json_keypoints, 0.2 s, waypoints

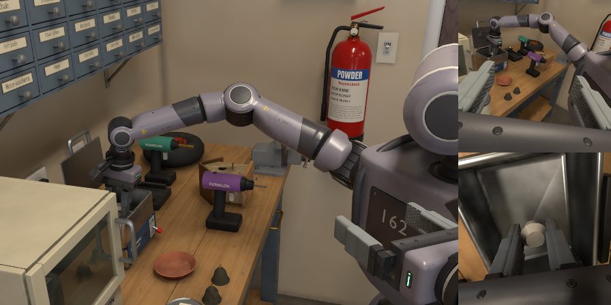R 491 -605 1001, 10 -10 -99, 69 -71 14, 29. L 361 102 1296, -16 -98 -7, -99 16 -3, 94. Camera 766 438 1605, -46 -80 -40, -87 50 0
{"right": {"points": [478.4, -593.4, 1119.3, 473.8, -587.7, 997.0, 507.9, -622.8, 1004.1]}, "left": {"points": [380.3, 219.8, 1304.3, 304.8, 111.0, 1294.4, 417.2, 92.3, 1297.6]}}

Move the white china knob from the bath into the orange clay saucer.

{"right": {"points": [469.6, -578.8, 1166.0, 466.6, -574.8, 1044.0, 497.3, -606.6, 1050.4]}, "left": {"points": [380.2, 220.0, 1304.3, 304.6, 111.1, 1294.4, 417.0, 92.5, 1297.6]}}
